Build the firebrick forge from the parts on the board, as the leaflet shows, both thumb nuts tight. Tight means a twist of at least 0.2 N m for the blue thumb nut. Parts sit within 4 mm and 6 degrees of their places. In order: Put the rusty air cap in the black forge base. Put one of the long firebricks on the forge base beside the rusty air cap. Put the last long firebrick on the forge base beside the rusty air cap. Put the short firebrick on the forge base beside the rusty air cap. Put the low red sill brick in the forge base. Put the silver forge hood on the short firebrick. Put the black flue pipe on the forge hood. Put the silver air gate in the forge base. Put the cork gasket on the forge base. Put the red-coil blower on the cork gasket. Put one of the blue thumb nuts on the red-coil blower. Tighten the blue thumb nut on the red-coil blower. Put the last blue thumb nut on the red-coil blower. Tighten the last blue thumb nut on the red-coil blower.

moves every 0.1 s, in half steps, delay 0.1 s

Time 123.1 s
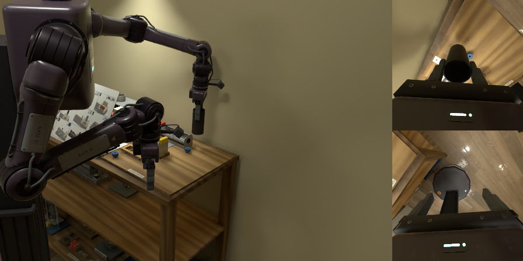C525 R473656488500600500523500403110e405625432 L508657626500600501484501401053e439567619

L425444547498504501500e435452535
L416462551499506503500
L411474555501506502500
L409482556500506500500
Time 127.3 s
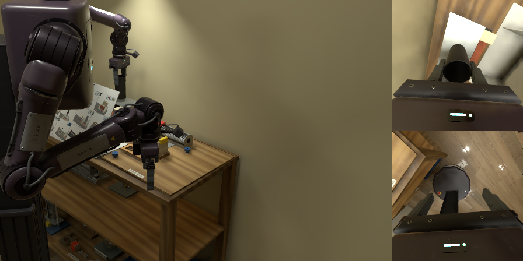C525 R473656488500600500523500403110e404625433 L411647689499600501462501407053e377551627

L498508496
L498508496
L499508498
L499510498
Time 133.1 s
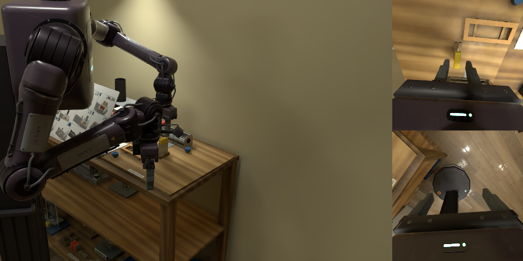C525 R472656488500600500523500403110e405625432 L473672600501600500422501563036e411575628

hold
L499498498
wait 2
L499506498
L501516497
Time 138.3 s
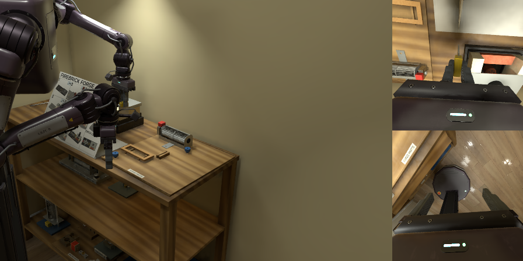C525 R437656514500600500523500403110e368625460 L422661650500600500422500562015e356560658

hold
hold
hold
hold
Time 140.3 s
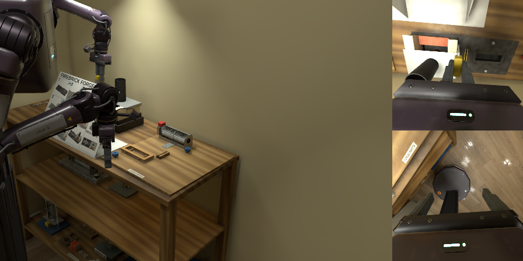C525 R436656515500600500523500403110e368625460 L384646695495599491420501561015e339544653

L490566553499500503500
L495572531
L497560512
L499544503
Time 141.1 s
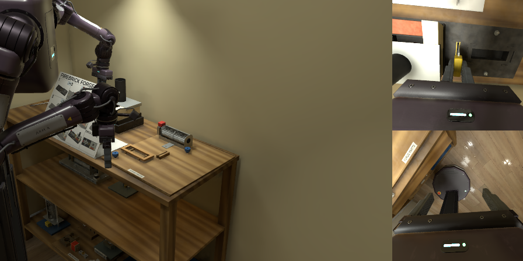C525 R436656515500600500523500403110e368625460 L382668706493599491420500561015e354560657

L498504496
L498502496
hold
hold
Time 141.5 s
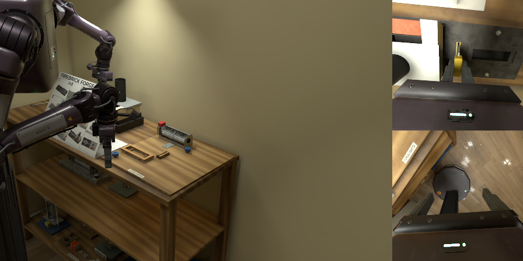C525 R436656515500600500523500403110e368625460 L382670706494599491420500561015e354561657

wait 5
L496498495
L493500494
L494502496
L498504496
L500504496
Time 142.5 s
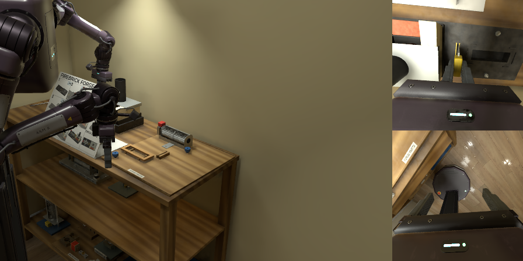C525 R436656515500600500523500403110e368625460 L381670706493599491420500561015e354561657

L500502496500498500500
L499502498
L500504500
L499504498502500499500
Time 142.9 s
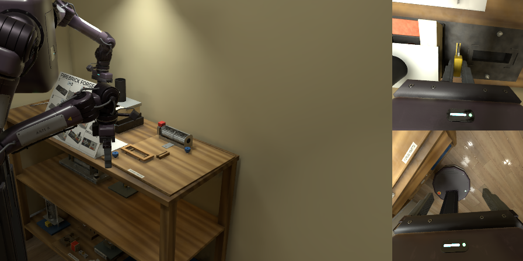C525 R436656515500600500523500403110e368625460 L382672706494599490420501560015e355562657

L496502495505500496500
L495500494506500495500
L495498494508500494500
L495498494506500495500
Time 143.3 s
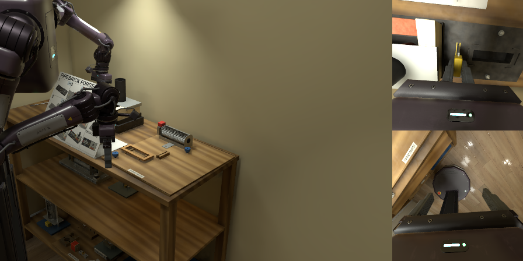C525 R436656515500600500523500403110e368625460 L382673706496600493420501560015e353560657

L495500494506500495500
L495502494506500495500
L495502494505500497500
L497502493504500498500
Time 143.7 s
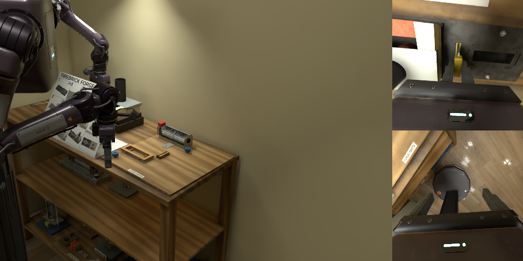C525 R436656515500600500523500403110e368625460 L381674705500600498420501560015e349556657

L497504495
L498506496
L498508496
L498508496
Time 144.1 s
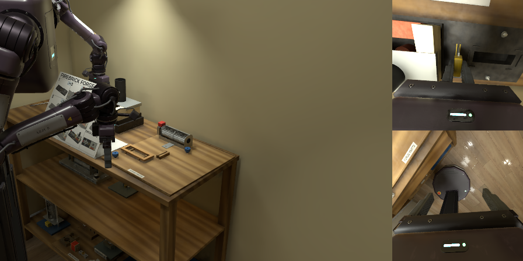C525 R436656515500600500523500403110e368625460 L381675704501600500420501560015e349555657

L498508496
L498508496
L499508498
L497508499
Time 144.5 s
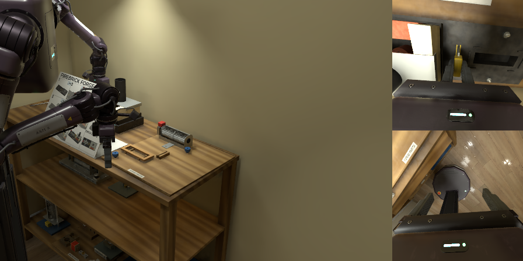C525 R436656515500600500523500403110e368625460 L381678704501600500420501560015e350557657

L499508498
L498506496
L498496496
hold
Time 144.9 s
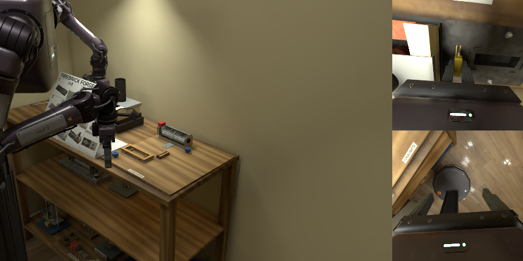C525 R436656515500600500523500403110e368625460 L381679705501600500420501560015e351558657

hold
L499498498
hold
hold
L498498496502500499515
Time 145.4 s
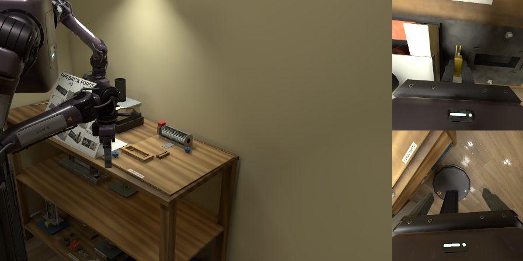C525 R436656515500600500523500403110e368625460 L381679705501600500420501560015e351558657

hold
hold
hold
hold
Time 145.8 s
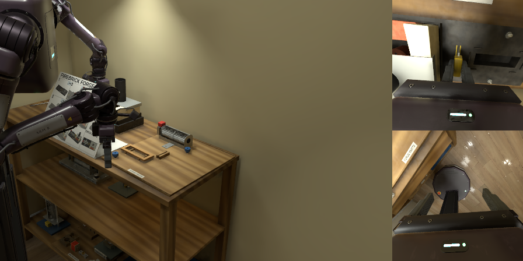C525 R436656515500600500523500403110e368625460 L381679705501600500420500560015e350558657

hold
hold
L498490496
L498478496
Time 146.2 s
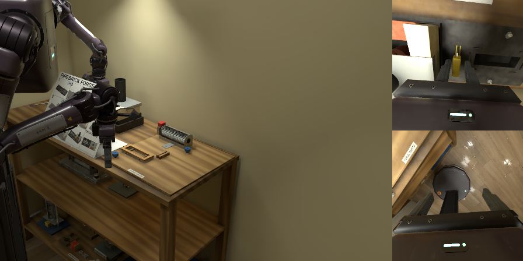C525 R436656515500600500523500403110e368625460 L381680705501600500420500560030e350558657

L499456498
L499434498
L500412496
L501398493
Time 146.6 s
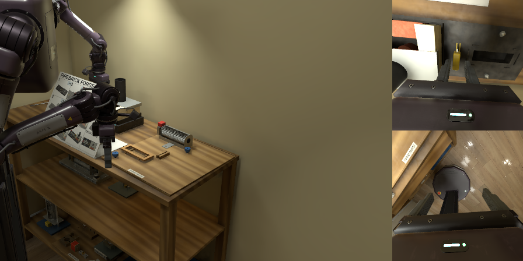C525 R436656515500600500523500403110e368625460 L381671705501600501420500560030e347552656

L506392490500498500500
L512394488498494501540
L524400480497490499540
L536406469499484498540
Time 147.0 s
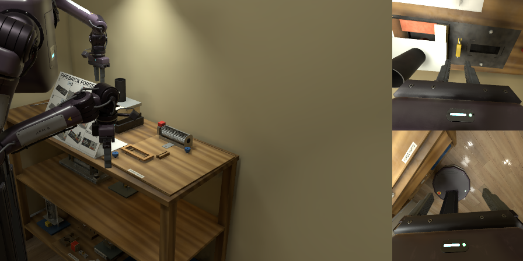C525 R436656515500600500523500403110e368625460 L382648703501600501419500558030e340540653

L552434455500476500540
L568470439498468501540
L578498430498466501528
L578508430500464500500
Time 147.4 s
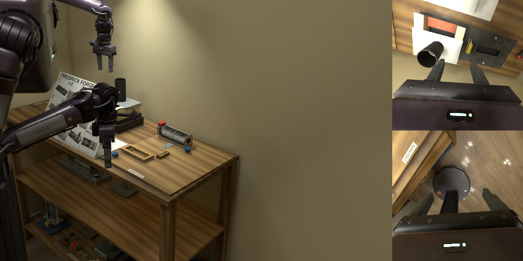C525 R436656515500600500523500403110e368625460 L394634694501600500410501543064e338537652

L576512426500462500500
L574512423500464500500
L571512422500464500500
L567512422499464498500
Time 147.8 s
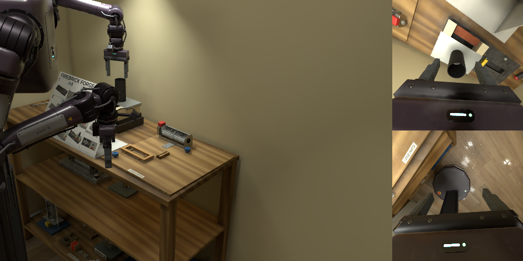C525 R436656515500600500523500403110e368625460 L411636678501600501401501517078e344546655

L553510435499470498500
L533506453500480500500
L523504465500484500500
L520502468500486500500
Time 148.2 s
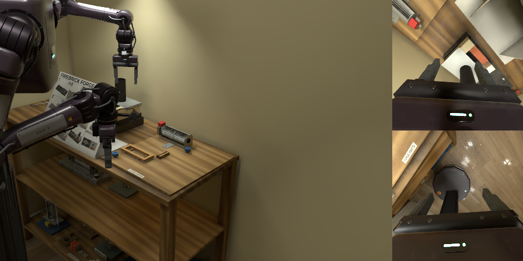C525 R436656515500600500523500403110e368625460 L424639665501600501400501494078e352555657

L523502469500486500500e522518505
L527504463500484500500e529512504
Re503500501 L536506450500480500500e539508504
L542510438500474500500e548508504
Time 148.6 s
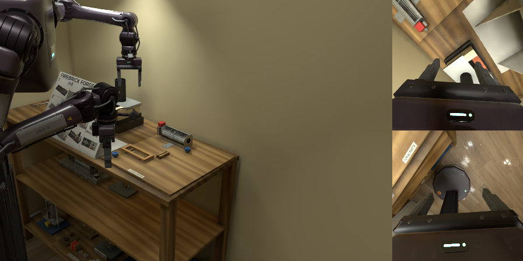C525 R436656515500600500523500403110e368624459 L429640658501600501402501482078e357558658

L548508429502470499500e560510500
L550508419500466500500e567512497
L546510410500464500500e570510493
L539510404500464500500e566510491
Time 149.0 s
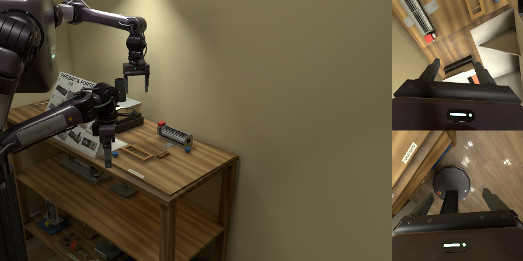C525 R436656515500600500523500403110e368625459 L440642643500600501408501461078e370560658

L529510398499464498500e565506487
L517512392499464498500e566496484
L505522394500468500500e568488481
L496536402500470500500e567490477
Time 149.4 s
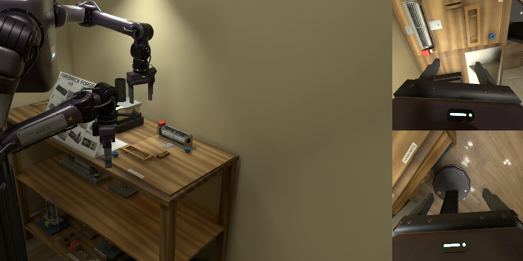C525 R436656515500600500523500403110e368625459 L447645621501600501422501437078e384561655

L491558420500476500500e556504478
L490580441500484500500e543526479
L492594460499490498500e531540481
L493600477499494498500e522548481
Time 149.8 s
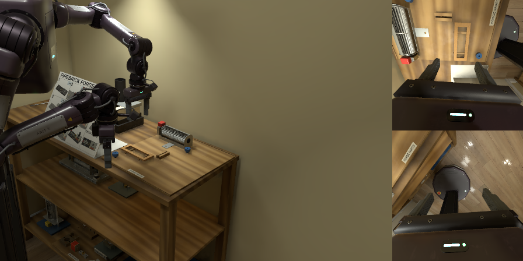C525 R436656515500600500523500403110e368625459 L446658604500600502435501424078e397562650

L495594489500496500500e512552483
L498582496e508544485
L499560498
L499538498
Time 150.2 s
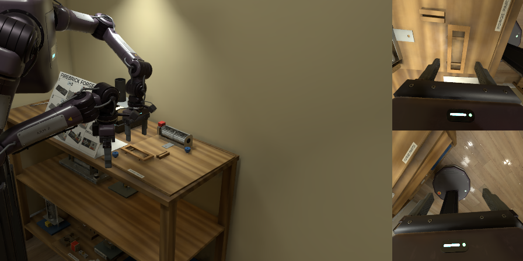C525 R436656515500600500523500403110e368625459 L445679601500600502438501422078e401573646

L497518499
L497504499
hold
hold
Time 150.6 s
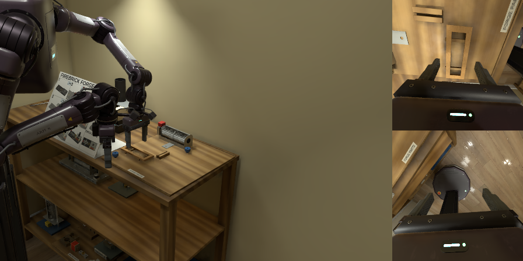C525 R436656515500600500523500403110e368625459 L445685601500600502437501422078e401575645

L499504498
L499510498
L500520500497500499500
L502530499
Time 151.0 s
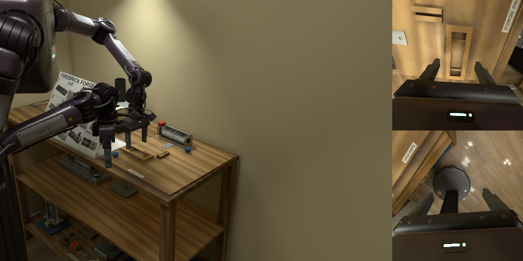C525 R436656515500600500523500403110e368625459 L445686601500600501437501422078e402576645

L500534500
L499534498
L500524500
L499514498
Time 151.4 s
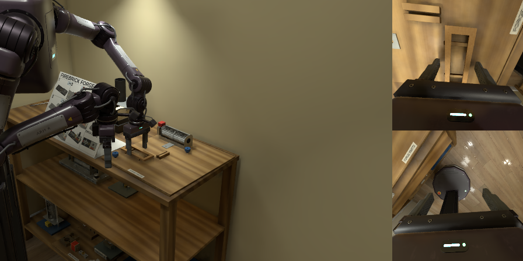C525 R436656515500600500523500403110e368625459 L446694601500600501437500422078e402580643

hold
hold
L497498499500500500460
L497498499500500500460
L497498499500500500460
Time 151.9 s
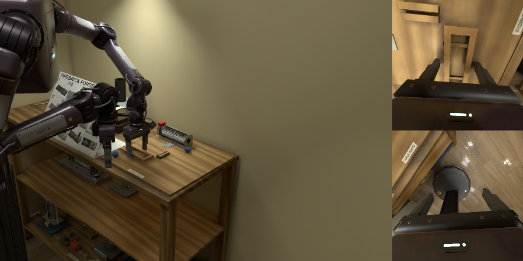C525 R436656515500600500523500403110e368625459 L446695601500600500437500422078e402581642

hold
L499498498500500500460
L499498498500500500490
L499496498500500500490
L499488498500500500490
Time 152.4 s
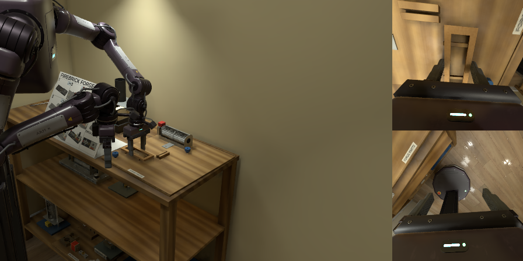C525 R436656515500600500523500403110e368625459 L446695601500600500437500422057e402581643

L499474498
L499448498e499472512
L497424499
L497406499
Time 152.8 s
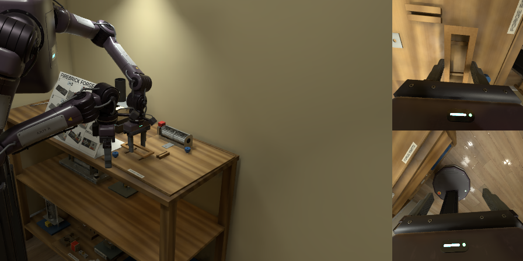C525 R436656515500600500523500403110e368625459 L446689601500600500437500422057e402577644

L501398502
L509398518
L516404539
L522428565e477460517
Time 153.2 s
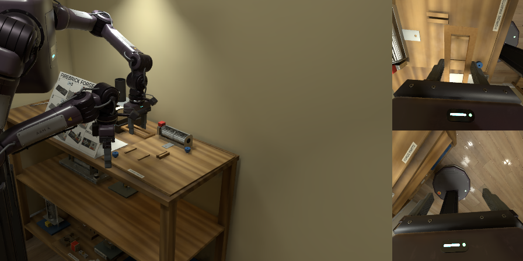C525 R436656515500600500523500403110e368625459 L447668603501600500437501422057e397568649

L523454586e471466518
L505472599
L479480601
L453480593502498499500
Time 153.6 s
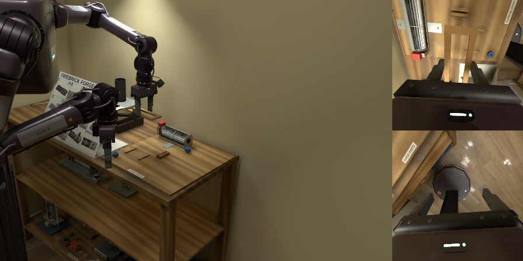C525 R436656515500600500523500403110e368626460 L450656621500600500437500422057e389561654

L435480582
L422478573
L416478566
L410480558
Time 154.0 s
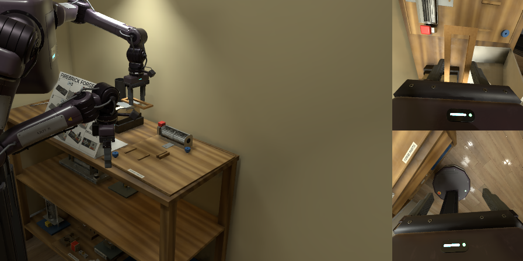C525 R436656515500600500523500403110e368626459 L437652641500600500438501422057e370558658

L409480552
L413482541
L425486529
L446492517
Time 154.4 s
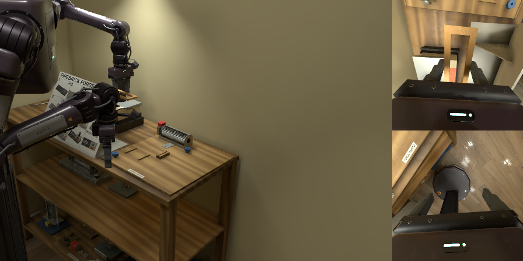C525 R436656515500600500523500403110e368626460 L418648653500600501438501422057e348556657

L467494509
L486496502
hold
L499500498500498500500
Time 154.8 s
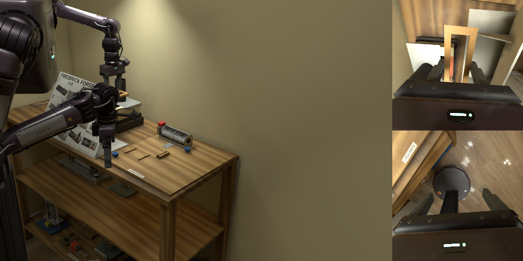C525 R436656515500600500523500403110e368626460 L410647656500600501438501422057e340555654

hold
B499501500
B494508500
B484519500
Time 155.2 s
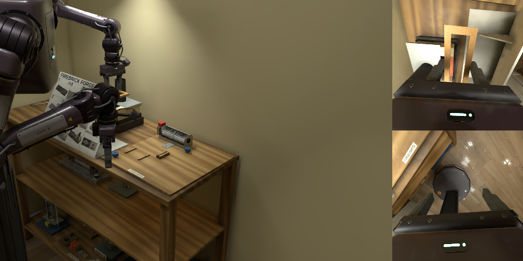C525 R436656515500600500523500403110e368626460 L410647656500600500439500421057e340555654

B476528500
B474531500
B478526500
B487515500
